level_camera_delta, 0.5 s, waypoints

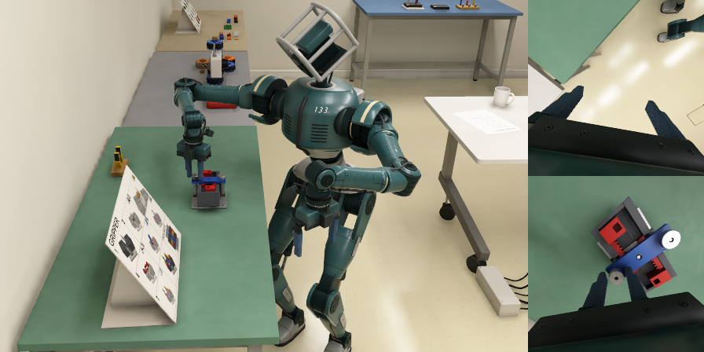R -233 940 1795, 0 100 0, 93 0 -38, 33. L 148 872 1274, 0 100 0, 80 0 60, 110. Base. Camera 1046, 1 46 89, 100 -1 0

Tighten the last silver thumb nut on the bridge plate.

R500500500500491500476 L500500500 B500500500
